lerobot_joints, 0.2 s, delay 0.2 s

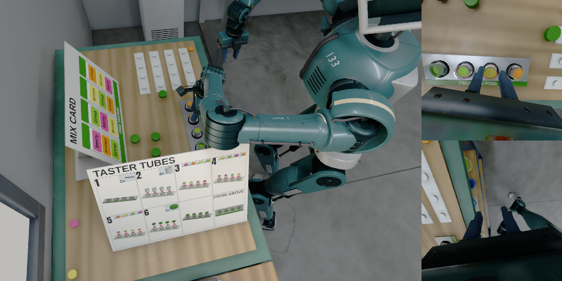R joints 91 53 -107 114 -96 75 116, 405 -218 95, -1 0 -100, -81 -59 0, 41. L joints 94 21 -116 99 -106 67 102, 473 76 66, 23 8 -97, 31 -95 0, 33. Torso joints 430. Base. Camera 337 682 945, 5 -50 -86, -97 -24 9
{"right_j1.pos": 90.8, "right_j2.pos": 52.9, "right_j3.pos": -106.9, "right_j4.pos": 114.1, "right_j5.pos": -96.0, "right_j6.pos": 75.0, "right_j7.pos": 115.6, "right_grip.pos": 37, "left_j1.pos": 93.6, "left_j2.pos": 20.5, "left_j3.pos": -116.3, "left_j4.pos": 98.8, "left_j5.pos": -105.7, "left_j6.pos": 67.0, "left_j7.pos": 101.7, "left_grip.pos": 30, "t1.pos": 430.3, "forward.pos": 0.0, "left.pos": 0.0, "turn_left.pos": 0.0}

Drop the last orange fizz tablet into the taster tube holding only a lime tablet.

{"right_j1.pos": 90.8, "right_j2.pos": 53.0, "right_j3.pos": -106.9, "right_j4.pos": 114.1, "right_j5.pos": -96.0, "right_j6.pos": 75.0, "right_j7.pos": 115.6, "right_grip.pos": 37, "left_j1.pos": 98.4, "left_j2.pos": 22.6, "left_j3.pos": -112.1, "left_j4.pos": 105.9, "left_j5.pos": -99.5, "left_j6.pos": 72.0, "left_j7.pos": 103.2, "left_grip.pos": 38, "t1.pos": 430.3, "forward.pos": 0.0, "left.pos": 0.1, "turn_left.pos": 0.0}
